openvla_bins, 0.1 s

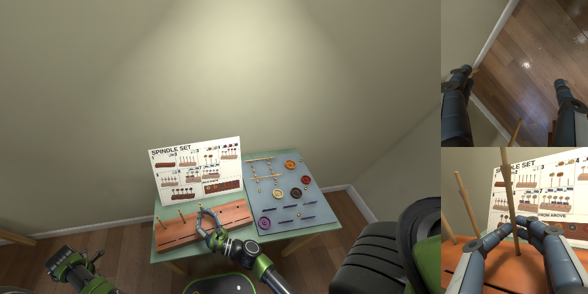R -75 279 734, -55 -64 53, 83 -40 38, 3, tips 0 -10 145, 12 9 147, -12 10 146. L -595 550 816, -33 41 85, 67 74 -9, 126, tips 0 75 145, 12 -74 147, -12 -74 147. Base. Head -9 49. Camera 1657, 0 -66 -75

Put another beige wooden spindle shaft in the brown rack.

128 130 130 128 128 128 0 128 128 128 128 128 128 128 128 128 128 128 128 128 128 128 255 128 128 128 128 128 128 128 128 128 128 128 128 128 128
